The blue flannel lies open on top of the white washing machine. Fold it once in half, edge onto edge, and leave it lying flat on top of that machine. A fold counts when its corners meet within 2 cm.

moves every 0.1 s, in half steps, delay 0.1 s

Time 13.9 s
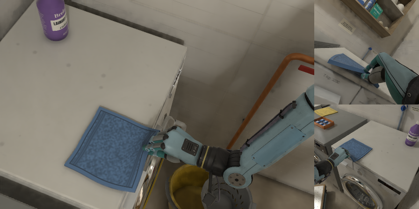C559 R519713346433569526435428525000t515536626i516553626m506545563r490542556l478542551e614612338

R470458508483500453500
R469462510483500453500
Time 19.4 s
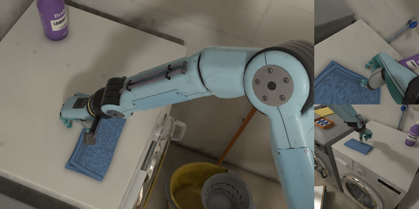C559 R471717361500600500406500535024t515520624i515573626m506543574r490541566l479539560e562599326

R506458498
R514432499
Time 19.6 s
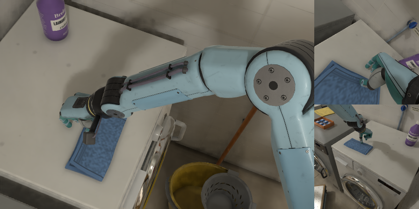C559 R472715361500600500406500535023t515520624i515573626m506543574r490541566l479539560e562599326

R526414498
R544404499
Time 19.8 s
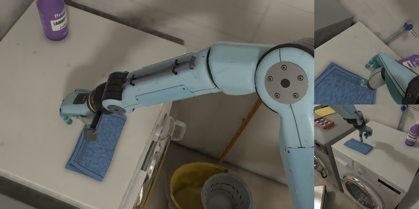C559 R473709361500600500406499535023t515520624i515573626m506543574r490541566l479539560e565597325

R562402498e602458493
R580408496e612460490
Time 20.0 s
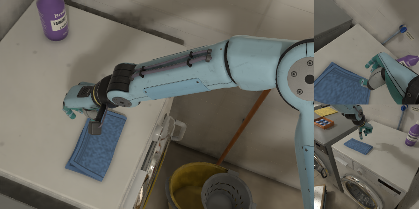C559 R476701361500600501407499535023t515520624i515573626m506543574r490541566l479539560e571593324

R592418498e615464486
R594434497
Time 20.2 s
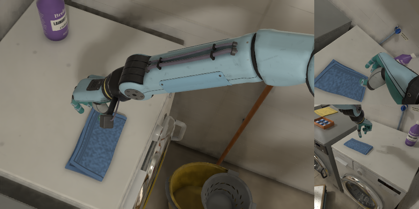C559 R483694361500600501406499535023t515520624i515573626m506543574r490541566l479539560e580589323

R588450496
R574462497
